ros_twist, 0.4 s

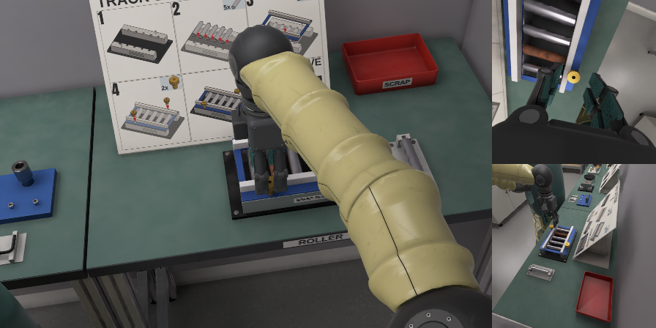R 618 -28 954, 0 0 -100, -53 -85 0, 49. Camera 219 -543 1700, 38 55 -74, 77 -63 -7

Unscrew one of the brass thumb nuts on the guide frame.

twist: {linear: {x: -0.001, y: -0.002, z: -0.023}, angular: {x: 0.00, y: 0.00, z: 0.00}}
gripper: {position: 0.040}
